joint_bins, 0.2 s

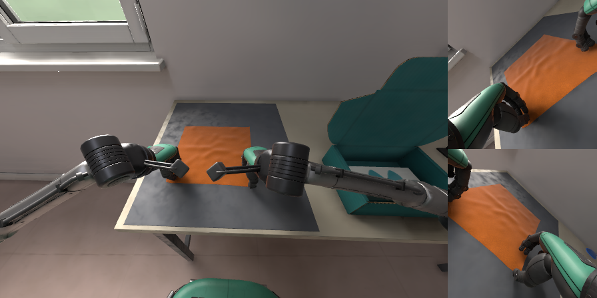R joints 72 42 -73 135 33 -94 75, 429 -48 18, 2 0 -100, 99 12 2, 40, tips 15 24 125, 23 80 125, 6 78 126, -10 40 66, -22 39 60. L joints 33 57 -31 143 33 -87 53, 432 167 15, 2 0 -100, -100 9 -2, 0, tips 15 -37 124, 20 -49 121, 4 -49 119, -10 -40 66, -21 -39 60. Torso joints 159. Base. Head 3 34. Camera 190 5 395, 67 5 -74, 6 -100 -1

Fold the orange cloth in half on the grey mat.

130 127 131 125 132 128 125 174 128 129 128 128 130 128 128 132 128 128 128 128 128 128 128 128 128 128 128 128 128 128 0 128 128 128 128 128 128 128 128 128 128 128 128 128 128 128 128 128 128 128 128 128
